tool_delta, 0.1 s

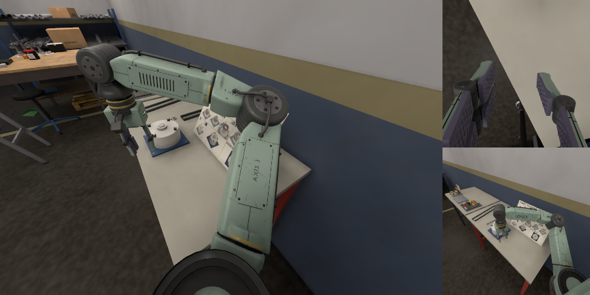R -260 329 369, -1 100 1, 99 1 16, 45. Base. Head -8 42. Camera 489, 0 67 74, 100 0 0

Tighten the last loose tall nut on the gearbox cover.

R498501501500499499500 B500500500
